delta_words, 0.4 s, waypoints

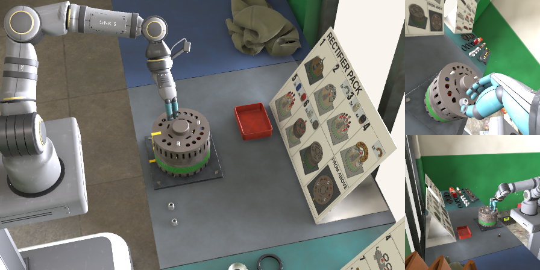R -105 1137 1049, 1 100 0, 18 0 -98, 22, tips 13 22 104, 20 56 105, 5 57 105. Base. Camera 1279, -2 76 65, 100 2 0

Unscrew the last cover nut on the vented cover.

R right 1 down 3 away 1 cw 43 open 1t500500500i501500501
